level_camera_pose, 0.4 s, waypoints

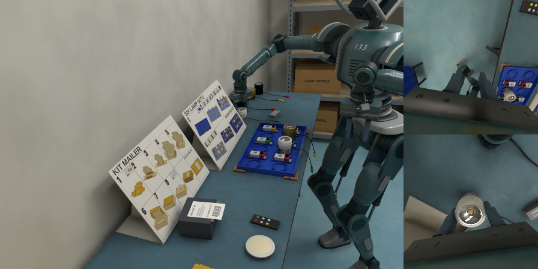R 147 755 1640, 0 100 -1, 90 0 43, 59. L 453 548 931, 0 100 0, -85 0 53, 39. Base. Camera 1605, -5 47 88, 100 10 0
R537689660500600499590500543059 L613637483500600500415500553039 B500500500

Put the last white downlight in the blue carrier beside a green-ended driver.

R537687660500600499590500543052
